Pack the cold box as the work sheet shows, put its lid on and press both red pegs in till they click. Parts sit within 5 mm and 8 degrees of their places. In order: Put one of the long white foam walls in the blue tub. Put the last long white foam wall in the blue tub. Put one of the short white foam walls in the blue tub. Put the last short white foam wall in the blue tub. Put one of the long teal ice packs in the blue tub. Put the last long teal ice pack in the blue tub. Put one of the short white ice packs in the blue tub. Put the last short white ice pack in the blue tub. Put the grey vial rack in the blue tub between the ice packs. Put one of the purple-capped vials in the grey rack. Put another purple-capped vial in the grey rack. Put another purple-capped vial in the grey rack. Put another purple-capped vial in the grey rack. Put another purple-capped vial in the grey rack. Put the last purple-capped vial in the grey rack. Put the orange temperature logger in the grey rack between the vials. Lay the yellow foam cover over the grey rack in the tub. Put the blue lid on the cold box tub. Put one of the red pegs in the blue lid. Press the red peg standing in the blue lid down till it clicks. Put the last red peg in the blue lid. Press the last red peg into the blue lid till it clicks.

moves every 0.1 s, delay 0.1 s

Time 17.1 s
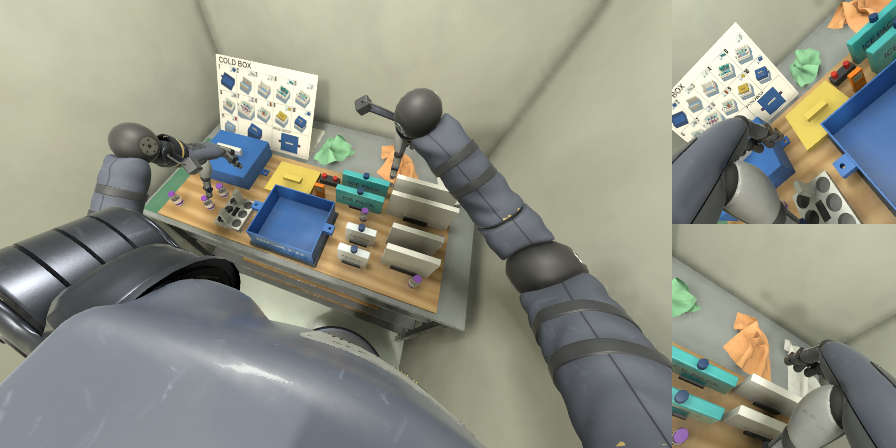C561 R542607365500600500546500589096t515488623i521606624m504606625r487607622l472604602e580585283 L425622361500600500454500411096t515512623i521394624m504394625r487393622l472396602e396605271

hold
R500503500 L500503500
R500510500e500509500 L500510500e500509500
R500518500e500518500 L500517500e500518500
R500521500e500522500 L500521500e500522500
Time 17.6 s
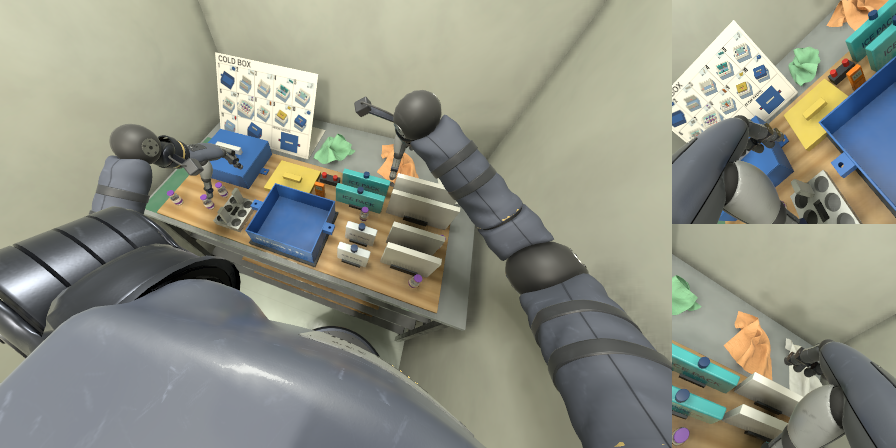C560 R542608365500600500546500589096t515488623i521606624m504606625r487607622l472604602e580584283 L425623362500600500454500411096t515512623i521394624m504394625r487393622l472396602e396604271

R500518500e500520500 L500519500e499520500
R500513500e500515501 L500513499e499515501
hold
L500500500
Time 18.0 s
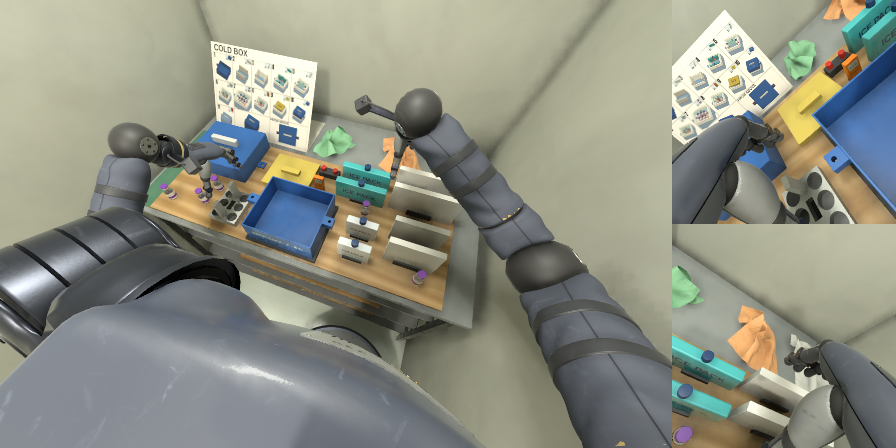C561 R542607365500600500546500589096t515488623i521606624m504606625r487607622l472604602e580585283 L425622361500600500454500411096t515512623i521394624m504394625r487393622l472396602e396605271

hold
hold
hold
L513498499500501500500
L528495497500503500500
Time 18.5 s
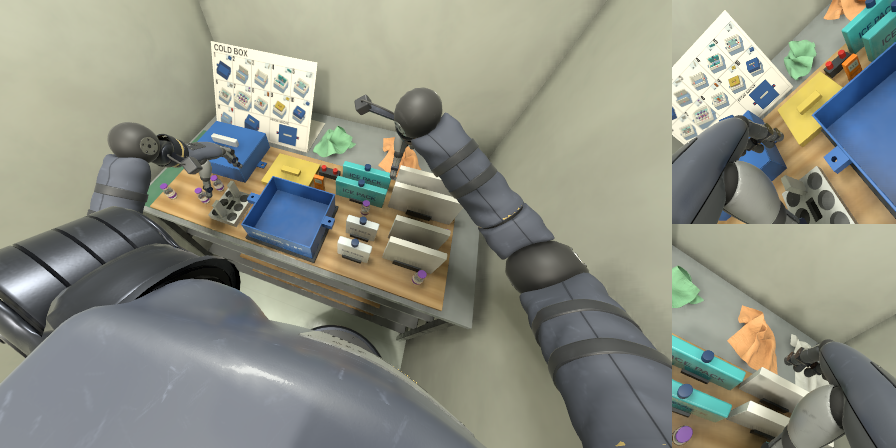C561 R542607365500600500546500589096t515488623i521606624m504606625r487607622l472604602e580585283 L425622361500600500454500411096t515512623i521394624m504394625r487393622l472396602e396605271

L540492496500505500500
L548490495500505500500
L551489494500505500500
L552488493500506500500
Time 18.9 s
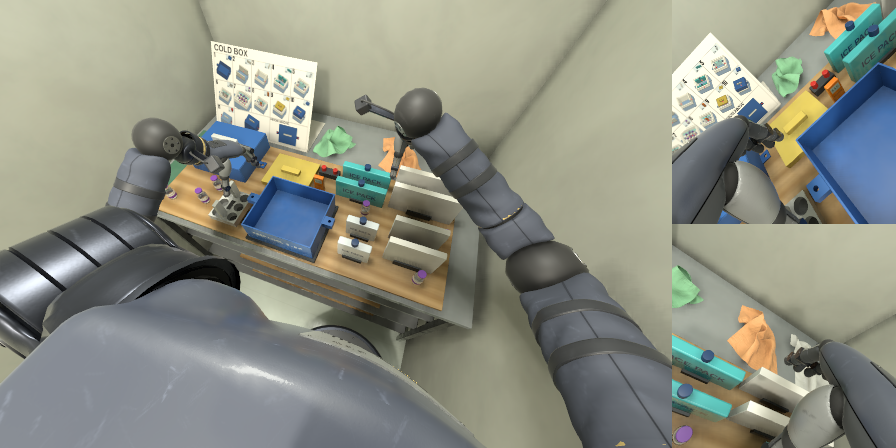C561 R542607365500600500546500589096t515488623i521606624m504606625r487607622l472604602e580585283 L441619360500600500449500414096t515512623i521394624m504394625r487393622l472396602e397606277

L552488493500506500500
L551489494500505499500e514503532
L542491495500504499500e516504528
L531493496500503499500
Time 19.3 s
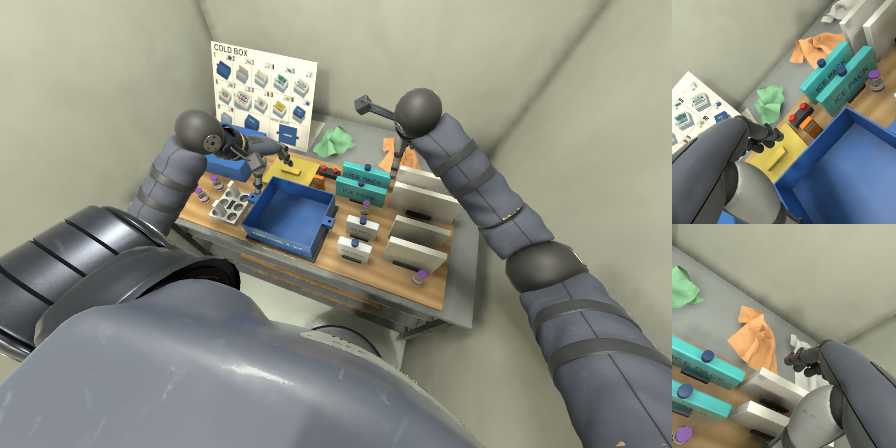C561 R542607365500600500546500589096t515488623i521606624m504606625r487607622l472604602e580585283 L464614357500600500442500419096t515512623i521394624m504394625r487393622l472396602e401606290

L516496498
L505498499500501500500
hold
hold
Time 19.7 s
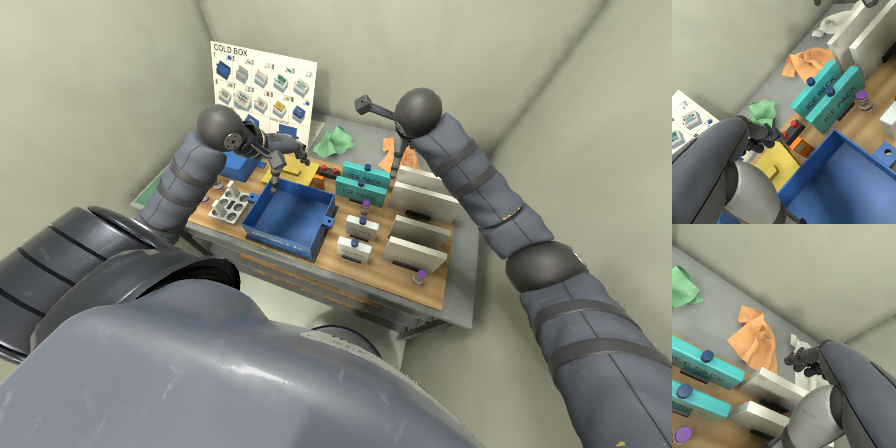C561 R542607365500600500546500589096t515488623i521606624m504606625r487607622l472604602e580585283 L473612356499600500439500421096t515512623i521394624m504394625r487393622l472396602e404606296

hold
B495500498
B486500496
B476500493
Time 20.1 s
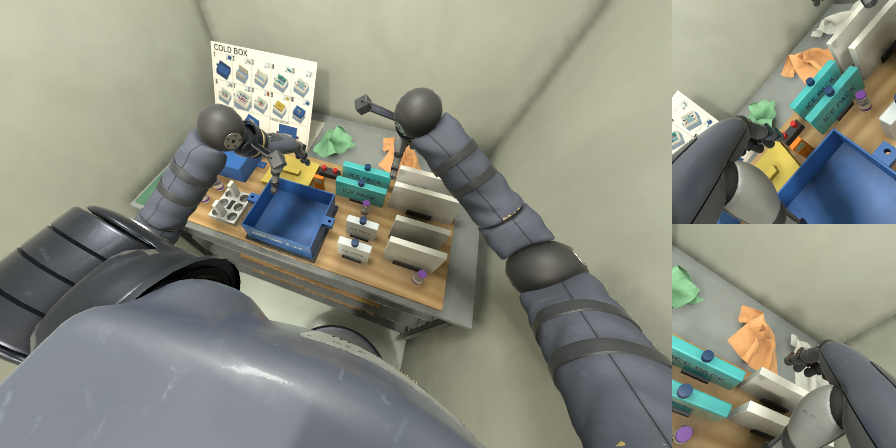C561 R542607364500600500546500589096t515488623i521606624m504606625r487607622l472604602e580585283 L472612356500600500439499421096t515512623i521394624m504394625r487393622l472396602e404606296

L498498496 B468500490
B459501486
B451501484
B445501484
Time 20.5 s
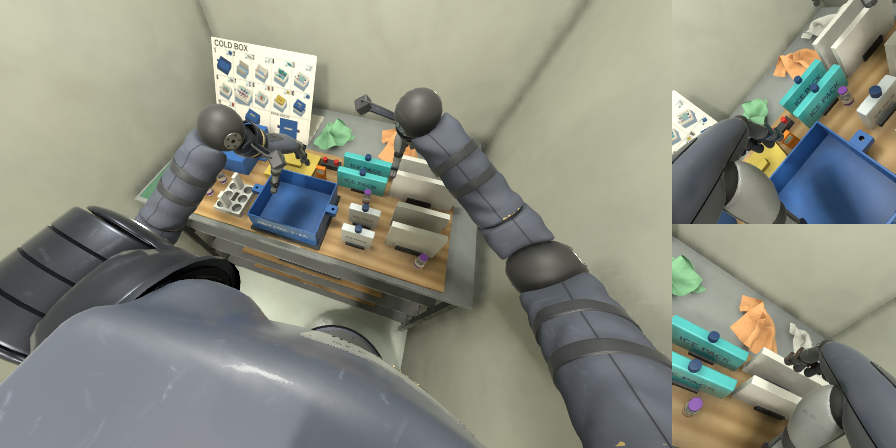C561 R542607365500600500546500589096t515488623i521606624m504606625r487607622l472604602e579585280 L472612356500600500439499421096t515512623i521394624m504394625r487393622l472396602e403606294

B440501483
B436501480
R500499498 B433501479
B432501479
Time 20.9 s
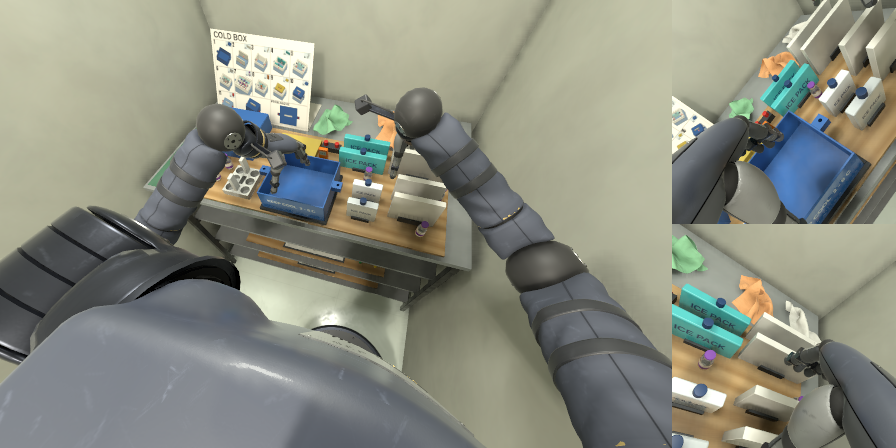C561 R542607365500600500546500589096t515488623i521606624m504606625r487607622l472604602e580585283 L472612356500600500439500421096t515512623i521394624m504394625r487393622l472396602e404606296

B433501479
B435501479
B438501480
B442501482
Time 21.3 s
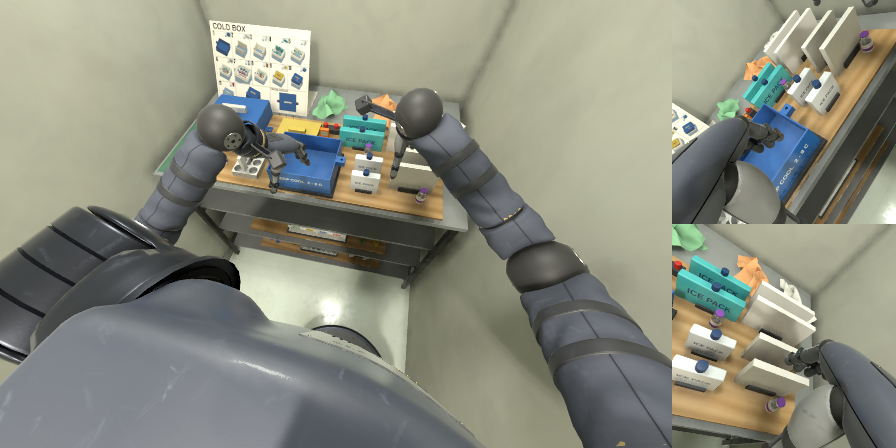C560 R543607365500600500546500589096t515488623i521606624m504606625r487607622l472604602e579585280 L472612356500600500439500421096t515512623i521394624m504394625r487393622l472396602e403606294

B448501484
B455501487
R500501502 B463501490
B472500492
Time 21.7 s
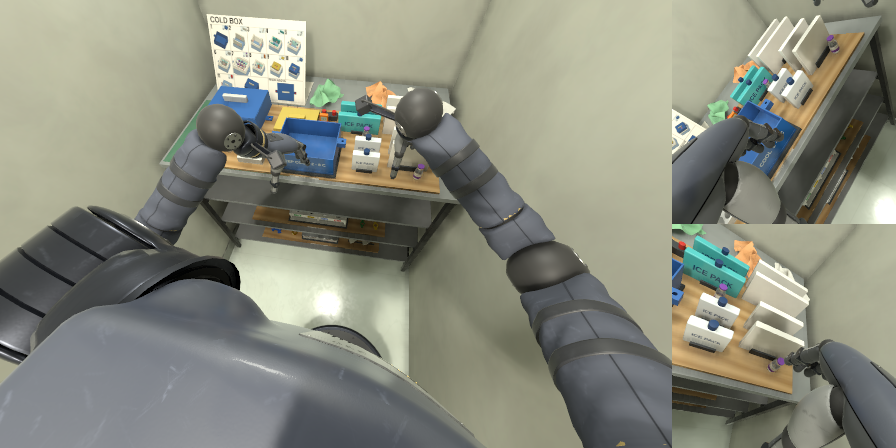C560 R543607365500600500546500589096t515488623i521606624m504606625r487607622l472604602e581585284 L473612356500600500439500421096t515512623i521394624m504394625r487393622l472396602e405606297

B482500495
B491500497
B498500501
B501500508
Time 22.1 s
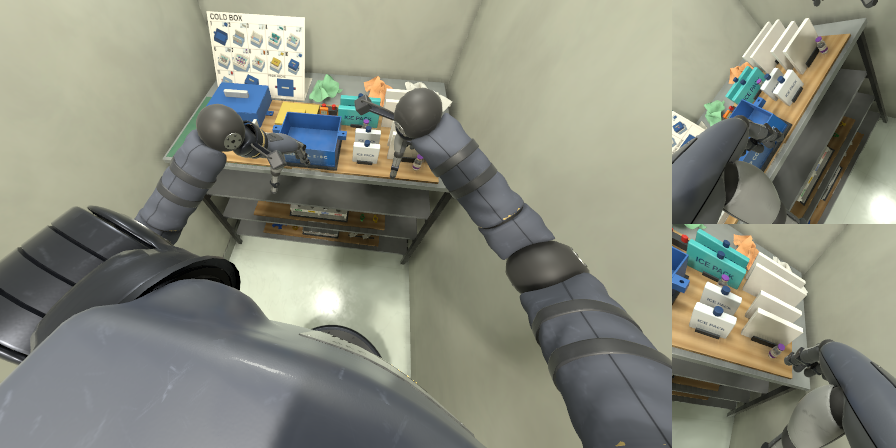C560 R543607365500600500546500589096t515488623i521606624m504606625r487607622l472604602e581585284 L473612356500600500439500421096t515512623i521394624m504394625r487393622l472396602e405606297

B501500516
B500500524
B500500531
R498499499 L498500499 B500500537
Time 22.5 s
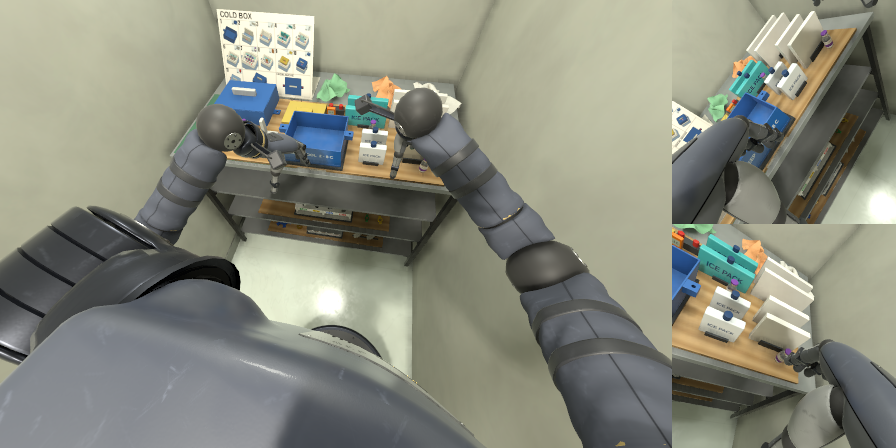C561 R542607365500600500546500589096t515488623i521606624m504606625r487607622l472604602e580585283 L472612356499600500439499421096t515512623i521394624m504394625r487393622l472396602e404606296

B500500543
B500500550
B500500556
L499499499 B500500561
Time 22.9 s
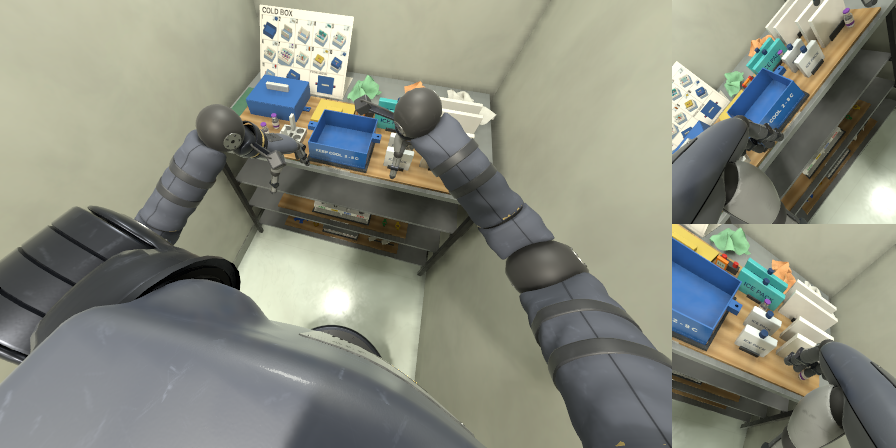C561 R542607365500600500546500589096t515488623i521606624m504606625r487607622l472604602e578585285 L472612356500600500439500421096t515512623i521394624m504394625r487393622l472396602e402606294

R498499500 L498499499 B500500566
B500500570
B500500573
B500500576
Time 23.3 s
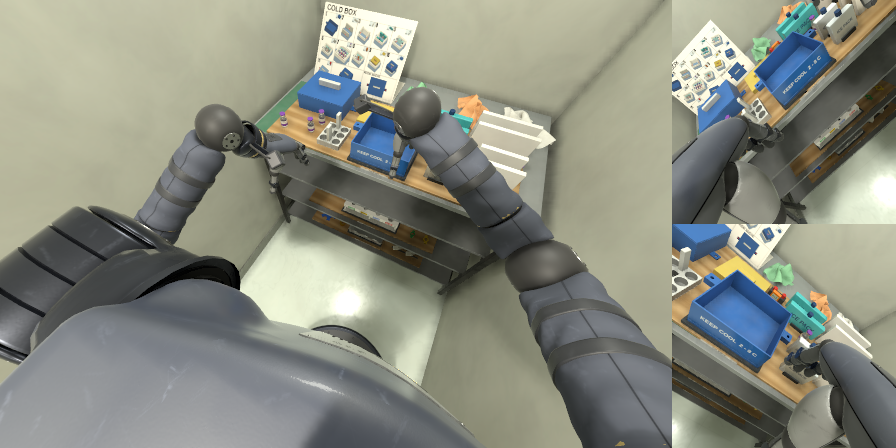C561 R542607365500600500546500589096t515488623i521606624m504606625r487607622l472604602e580585284 L472612356500600500439500421096t515512623i521394624m504394625r487393622l472396602e404606296

R500500499 B500500579
B500500581
B500500583
B500500583
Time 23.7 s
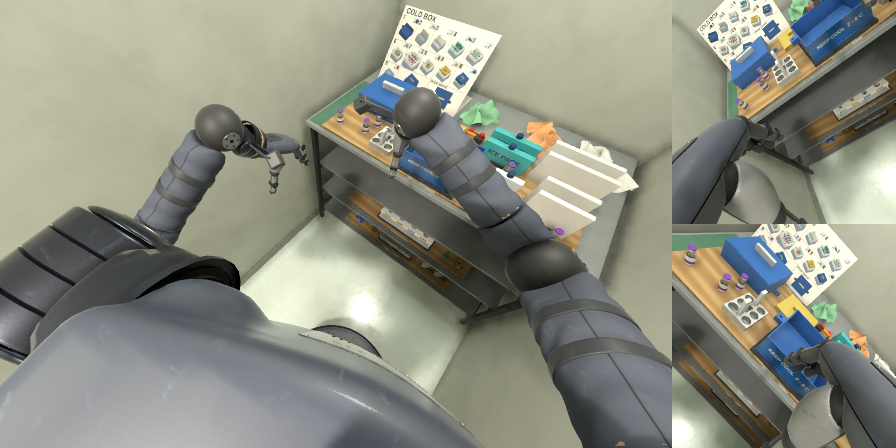C561 R542607365500600500546500589096t515488623i521606624m504606625r487607622l472604602e578585286 L472612356500600500439500421096t515512623i521394624m504394625r487393622l472396602e402606293

B500500583
L500500499 B500500582
B500500580
B500500578
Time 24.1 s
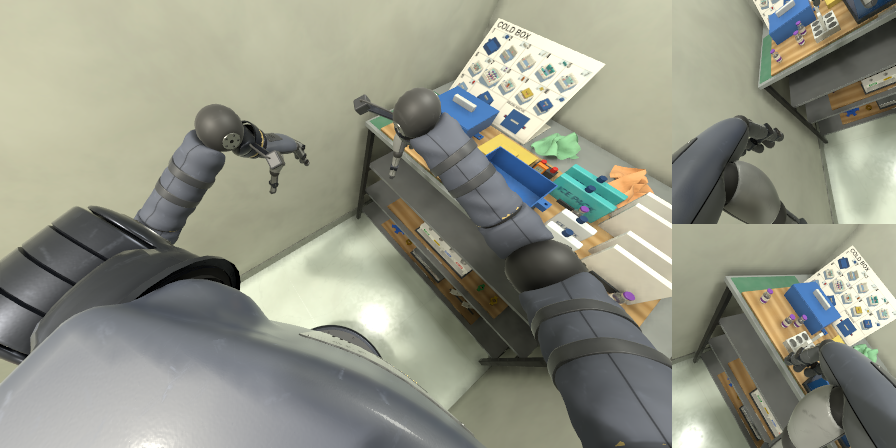C561 R542607365500600500546500589096t515488623i521606624m504606625r487607622l472604602e580585283 L472612356500600500439500421096t515512623i521394624m504394625r487393622l472396602e404606296

B500500576
B500500572
B500500567
B500500563
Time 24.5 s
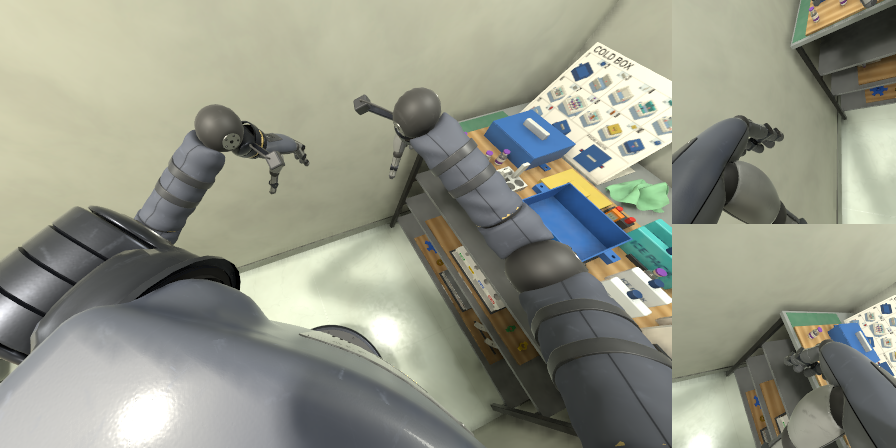C561 R542607365500600500546500589096t515488623i521606624m504606625r487607622l472604602e580585283 L472612356500600500439500421096t515512623i521394624m504394625r487393622l472396602e404606296

B500500558
L501500500 B500500553
B500500546
B500500540
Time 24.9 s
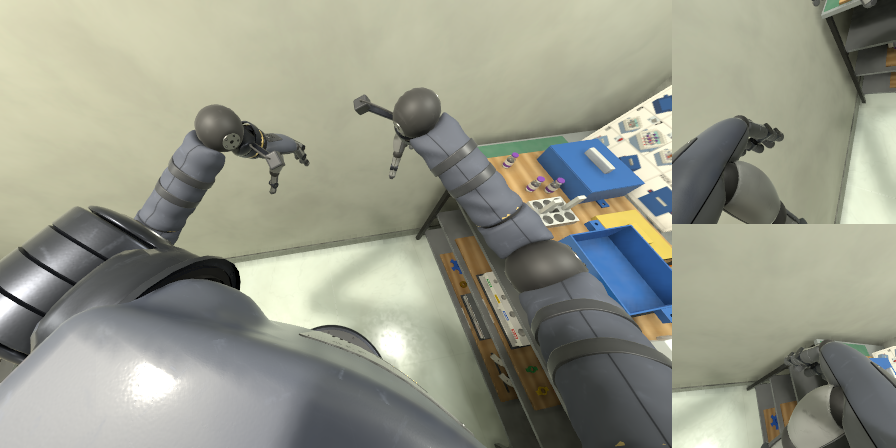C561 R542607365500600500546500589096t515488623i521606624m504606625r487607622l472604602e580585284 L472612356500600500439500421096t515512623i521394624m504394625r487393622l472396602e404606296

R502500499 L501499500 B500500533
B500500527
B500500519
L501500500 B500500512
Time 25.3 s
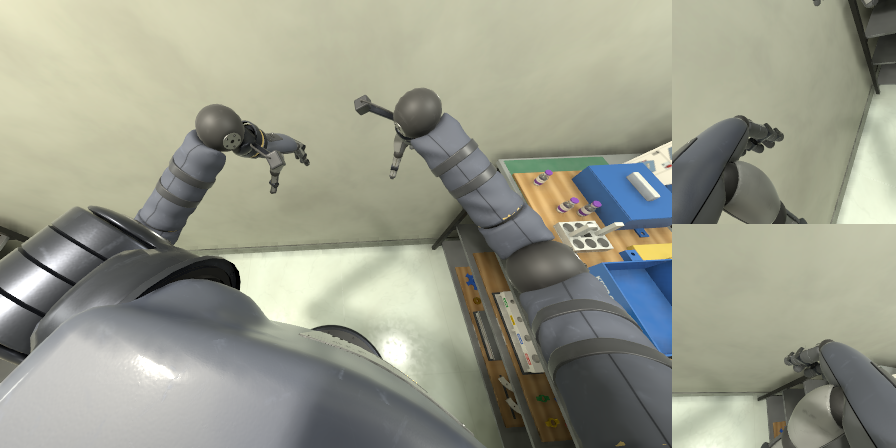C561 R542607365500600500546500589096t515488623i521606624m504606625r487607622l472604602e580585284 L472612356500600500439500421096t515512623i521394624m504394625r487393622l472396602e404606295

R501500500 L502500500
hold
hold
hold
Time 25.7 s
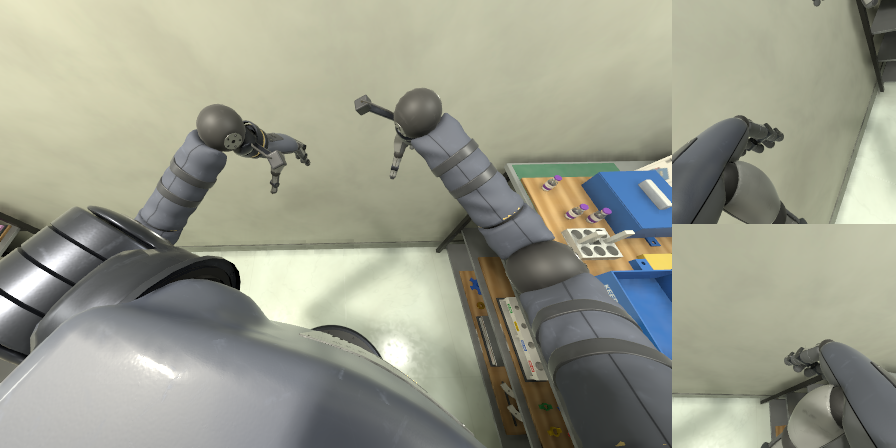C561 R542607365500600500546500589096t515488623i521606624m504606625r487607622l472604602e580585283 L472612356500600500439500421096t515512623i521394624m504394625r487393622l472396602e404606296

hold
hold
B502500498
B506500492
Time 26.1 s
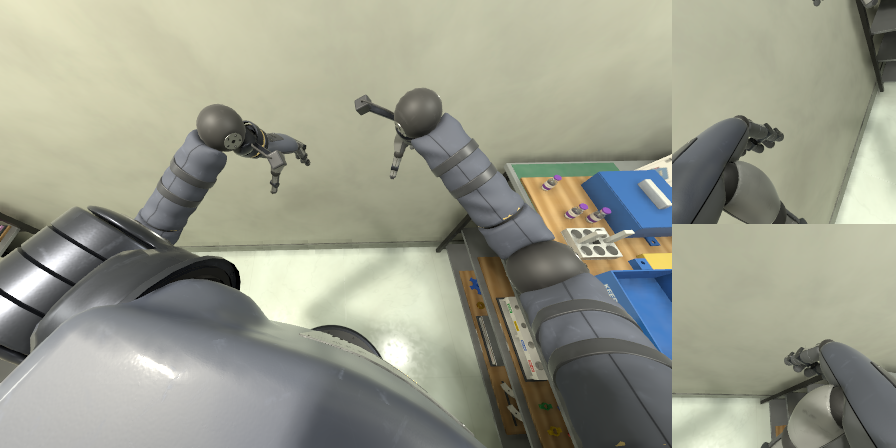C561 R542607365500600500546500589096t515488623i521606624m504606625r487607622l472604602e580585283 L472612356500600500439500421096t515512623i521394624m504394625r487393622l472396602e404606296

B512500483
B519500473
R503501502 L503501502 B526499464
B532499456
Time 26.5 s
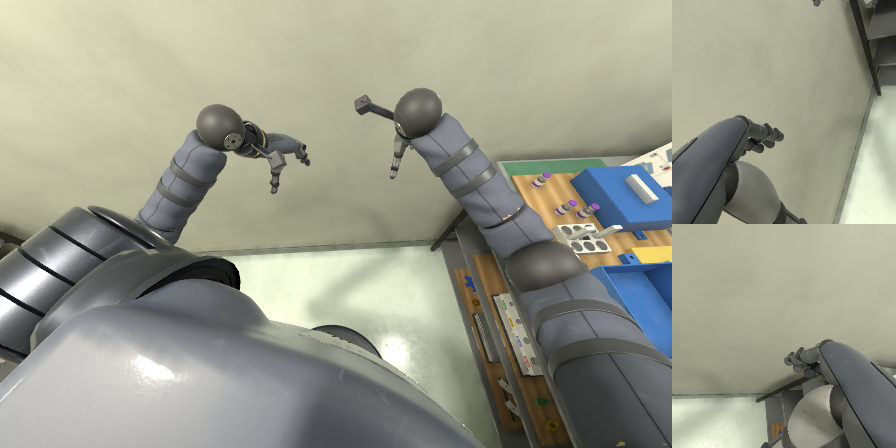C560 R543607365500600500546500589096t515488623i521606624m504606625r487607622l472604602e583585284 L473612356500600500439500421096t515512623i521394624m504394625r487393622l472396602e407606300

R503501501 B537498450
R502501500 B542498443
L502500500 B547497437
B550497432
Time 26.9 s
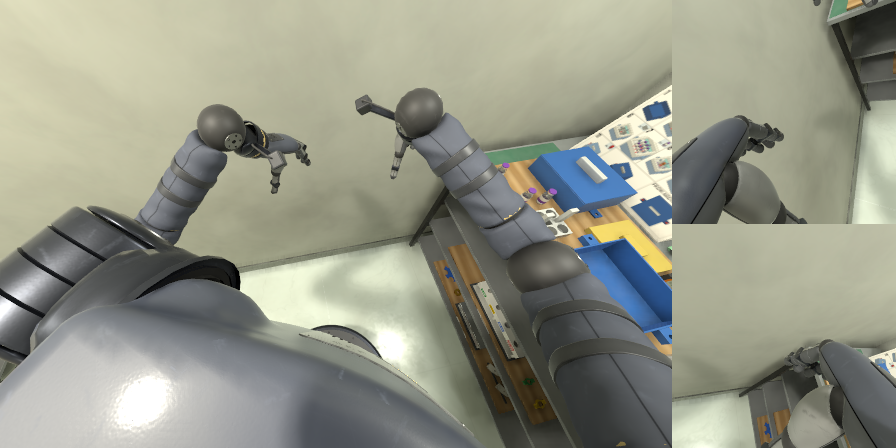C560 R543607365500600500546500589096t515488623i521606624m504606625r487607622l472604602e584585284 L473612356500600500439500421096t515512623i521394624m504394625r487393622l472396602e408606302

B553496428
B556496424
R502500499 B558496422
B559496421
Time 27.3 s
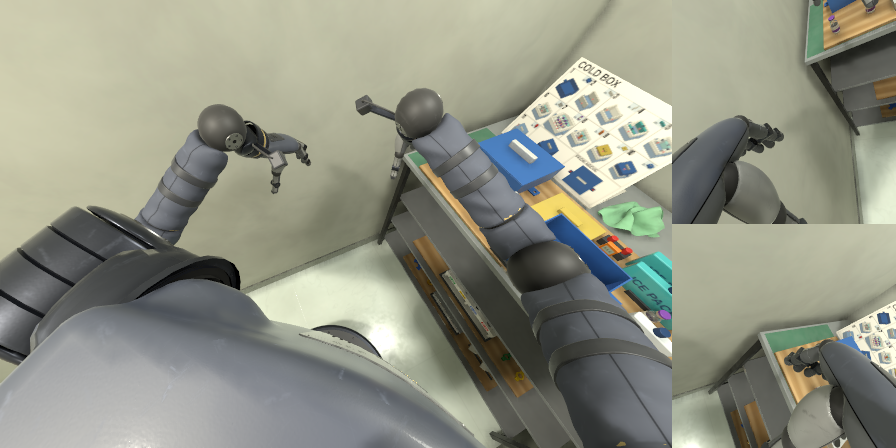C561 R543607364500600500546500589096t515488623i521606624m504606625r487607622l472604602e581585283 L473612356500600500439500421096t515512623i521394624m504394625r487393622l472396602e405606296

B559495420
B559495421
B557496424
L501499499 B555496428
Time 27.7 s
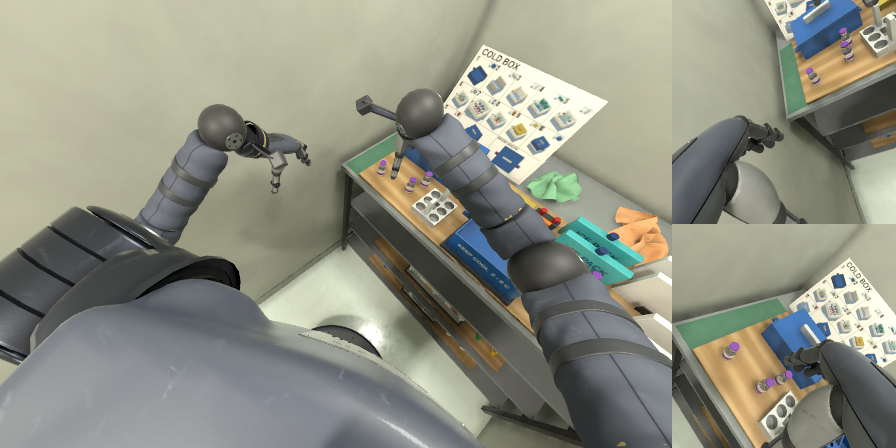C561 R543607364500600500546500589096t515488623i521606624m504606625r487607622l472604602e581585283 L473612356500600500439500421096t515512623i521394624m504394625r487393622l472396602e405606296

B552496430
B549496434
B545497441
B540497448
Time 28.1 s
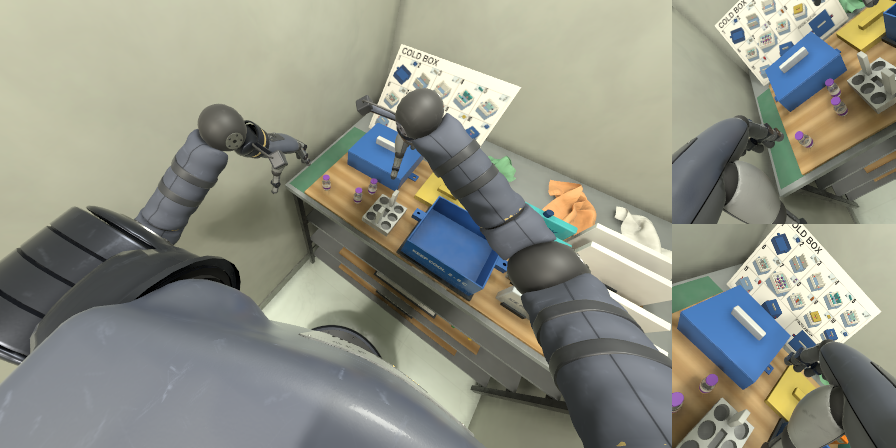C561 R543607364500600500546500589096t515488623i521606624m504606625r487607622l472604602e583585283 L473612356500600500439499421096t515512623i521394624m504394625r487393622l472396602e407606300

L499499498 B534498454
R498498498 B529498462
B523499471
B516499479
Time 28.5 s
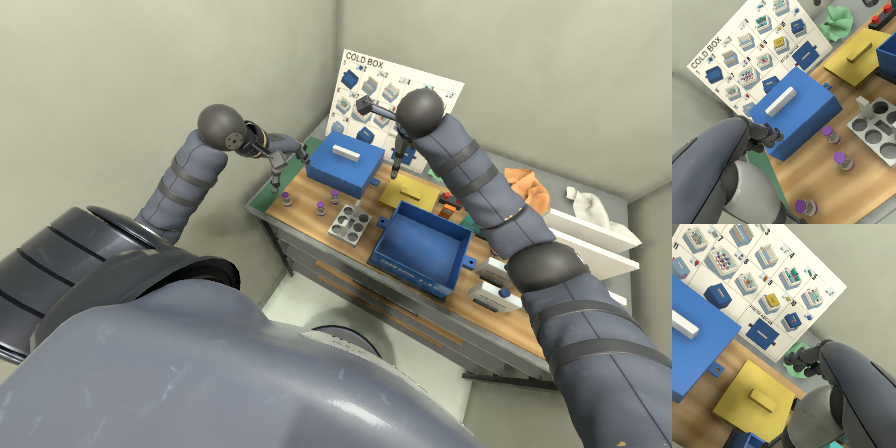C561 R543607364500600500546500589096t515488623i521606624m504606625r487607622l472604602e581585283 L473612356499600500439499421096t515512623i521394624m504394625r487393622l472396602e405606298

R498499499 L498499499 B509499486
L497499498
hold
hold
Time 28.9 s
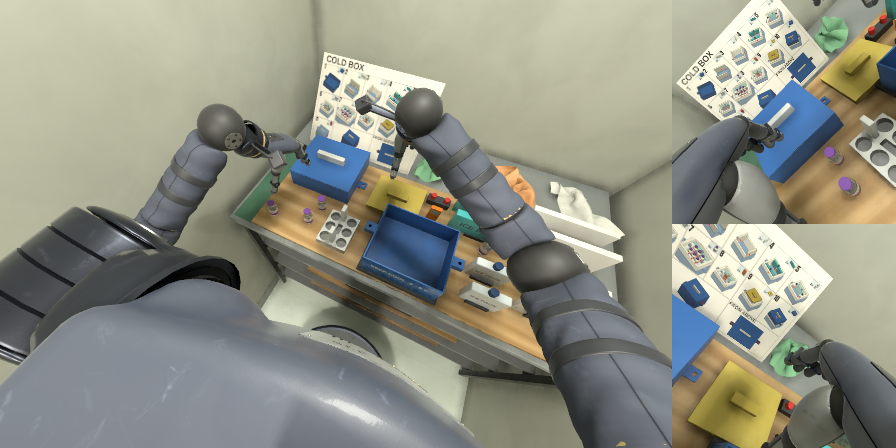C561 R542607364500600500546500589096t515488623i521606624m504606625r487607622l472604602e580585283 L472612356499600500439499421096t515512623i521394624m504394625r487393622l472396602e404606296

hold
hold
hold
hold
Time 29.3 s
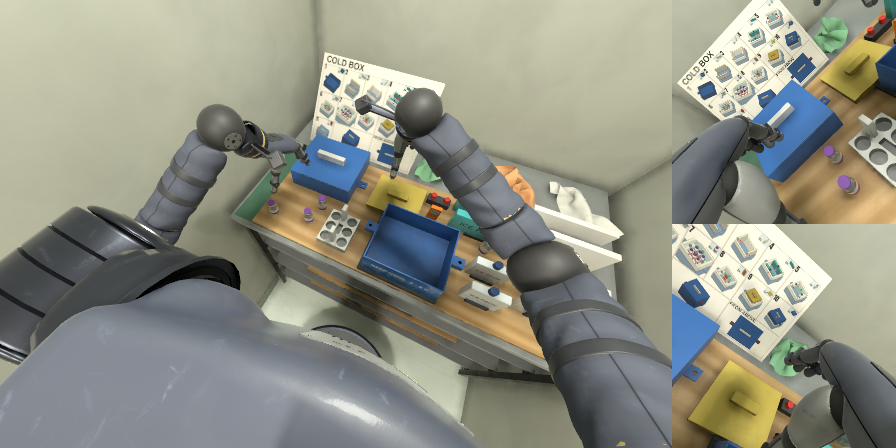C561 R543607365500600500546500589096t515488623i521606624m504606625r487607622l472604602e580585283 L472612356500600500439500421096t515512623i521394624m504394625r487393622l472396602e404606296

hold
hold
R500500500
B500500500
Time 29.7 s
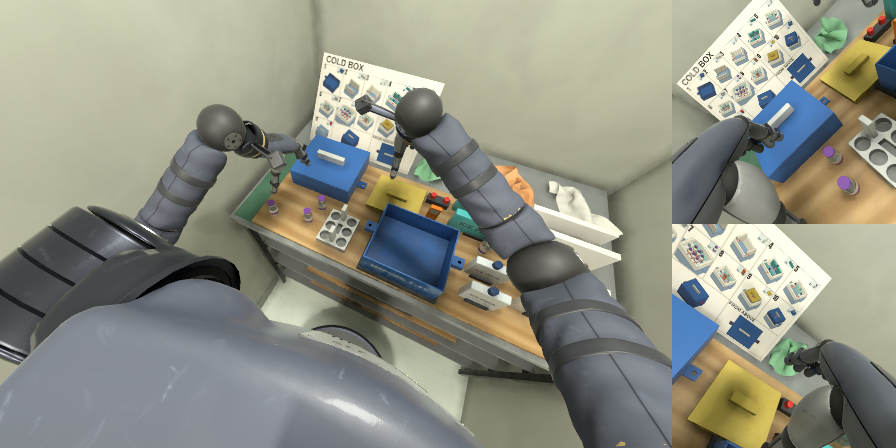C561 R543607365500600500546500589096t515488623i521606624m504606625r487607622l472604602e581585284 L473612356500600500439500421096t515512623i521394624m504394625r487393622l472396602e404606296

R500501500500500501500
R498501500500499502500
R495503501500498504500
R493505502501498507500e504501498
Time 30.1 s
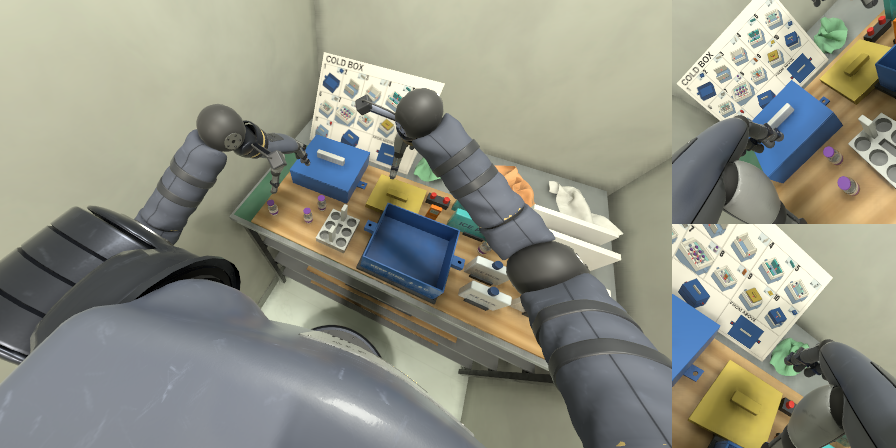C561 R542607365498600500545501589096t515488623i521606624m504606625r487607622l472604602e580585283 L472612356500600500439500421096t515512623i521394624m504394625r487393622l472396602e404606296

R491506502501498510500e506501497
R489506502501497512500e506503496
R486506502501497515500e506505494
R483505502502497517500e507505494
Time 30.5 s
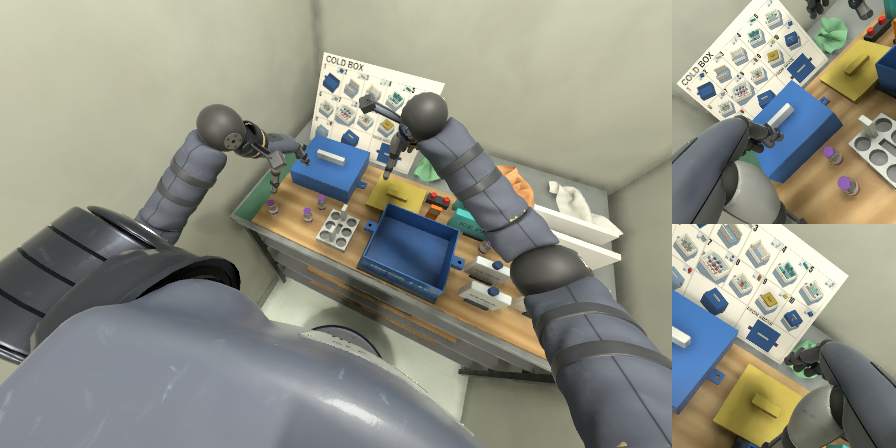C561 R537610366482598501541507591096t515488623i521606624m504606625r487607622l472604602e583587281 L472612356500600500439500421096t515512623i521394624m504394625r487393622l472396602e404606296

R481504502502497520500e508505493
R479502501502497523500e509505492
R476497500502497525500e508506492
R474493499502498527500e507507491
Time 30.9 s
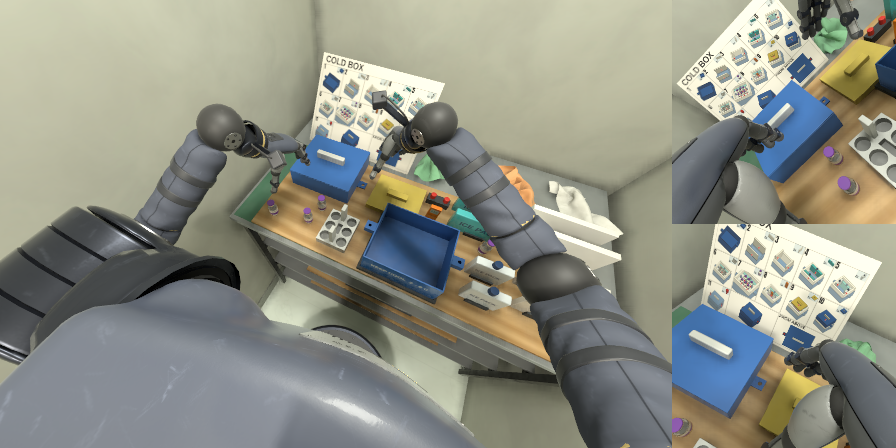C561 R528611367456590502534515593096t515488623i521606624m504606625r487607622l472604602e586588279 L472612356500600500439500421096t515512623i521394624m504394625r487393622l472396602e404606296

R473488500503499529500e507507491
R473482500503499531500e506507491
R474477499503500533500e505508491
R477472500503501535500e504509491
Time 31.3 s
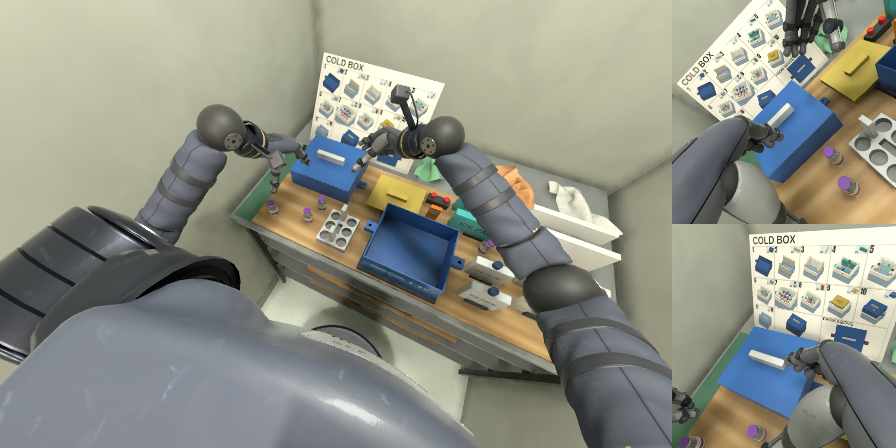C561 R515605367422563504523524594096t515488623i521606624m504606625r487607622l472604602e588591276 L472612356500600500439500421096t515512623i521394624m504394625r487393622l472396602e404606296

R481468500502503537500e502510491
R487463502502505538500e501509492
R495460505501507539500e500509492
R506460508500510540500e498510492
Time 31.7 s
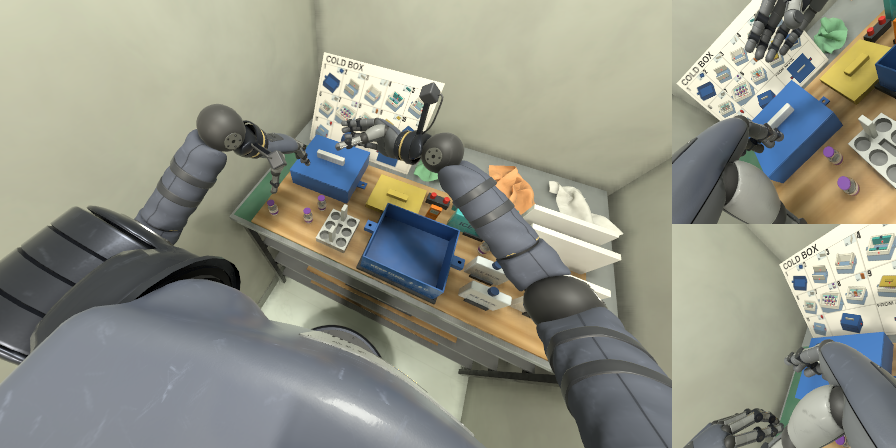C561 R505589367401513509513529595096t515488623i521606624m504606625r487607622l472604602e589595272 L472612356500600500439500421096t515512623i521394624m504394625r487393622l472396602e404606296

R519461512498513541500e498510492
R533465515496515542500e498509492
R547470518494518544500e498509492
R561479519492521545500e498510492
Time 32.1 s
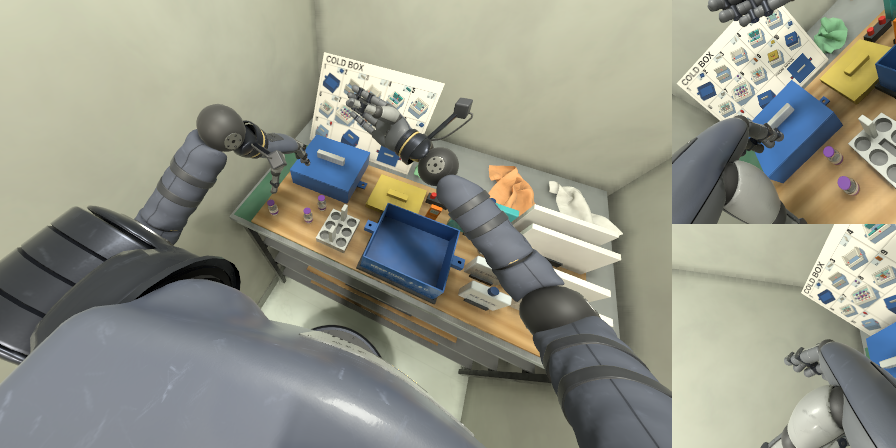C561 R514570373415455527509538592096t515488623i521606624m504606625r487607622l472604602e589598269 L472612356500600500439500421096t515512623i521394624m504394625r487393622l472396602e404606296

R572490518490522546500e498510491
R582502516488524548500e499509491
R591514510488525550500e499508492
R598528502487527552500e500508491
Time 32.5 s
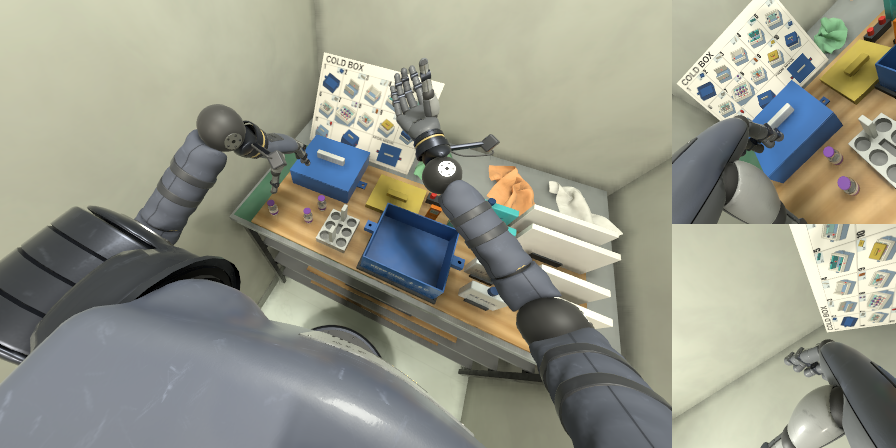C561 R547563382476421556505557582096t515488623i521606624m504606625r487607622l472604602e589602265 L472612356500600500439500421096t515512623i521394624m504394625r487393622l472396602e404606296

R603537493488529556500e501507491
R605545480491530561500e502506491
R604548468496532564500e504505490
R593544460502532563500e505503491
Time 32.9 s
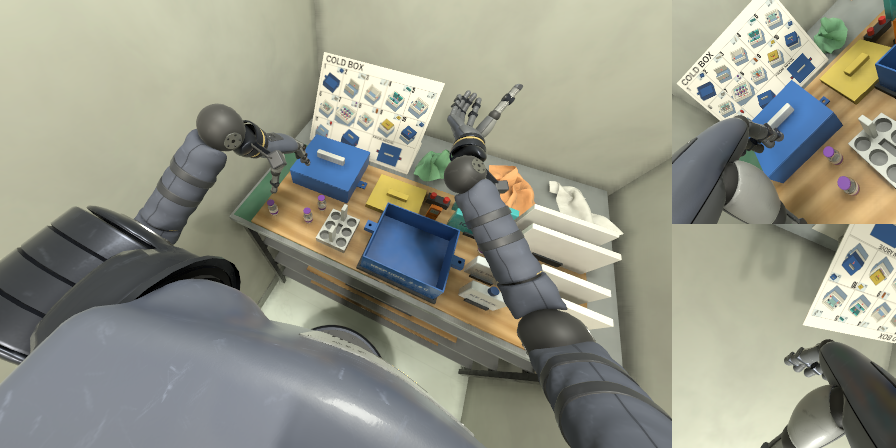C561 R595580379562449559484566574096t515488623i521606624m504606625r487607622l472604602e590605261 L473612356500600500439500421096t515512623i521394624m504394625r487393622l472396602e404606296

R578535457508531557500e506502492
R563528457511530551500e506501493
R550523459512529546500e506500494
R540519461513527542500e506500494
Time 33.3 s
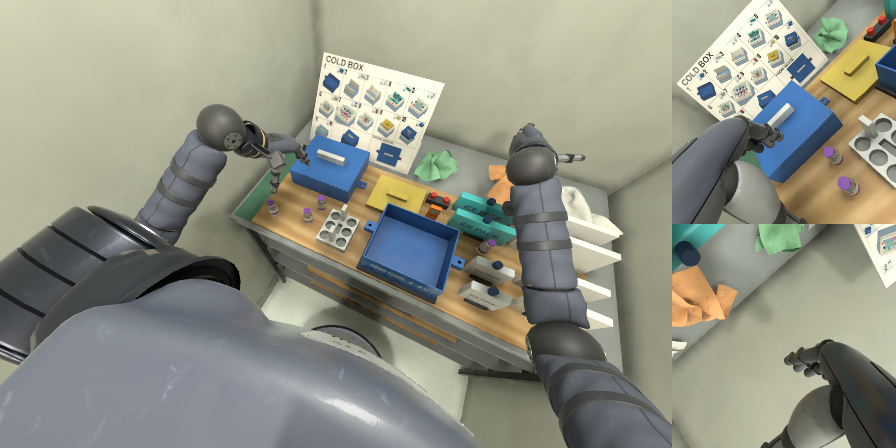C561 R631600359596521519474537589096t515488623i521606624m504606625r487607622l472604602e592606256 L472612356500600500439500421096t515512623i521394624m504394625r487393622l472396602e404606296

R532516463513526539500e506501493
R525514465512524536500e505500494
R519511468511523533500e505500494
R515507471510521530500e505500494
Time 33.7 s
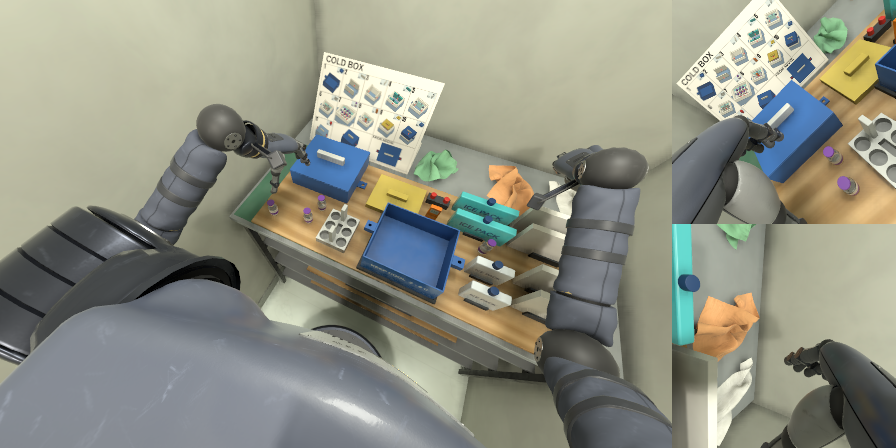C561 R645610342569572495498509600096t515488623i521606624m504606625r487607622l472604602e595607253 L472612356500600500439500421096t515512623i521394624m504394625r487393622l472396602e404606296

R512504475509519526500e505500495
R509503478508517523500e504500495
R506502480507514521500e503500495
R505500483506512519500e503500496
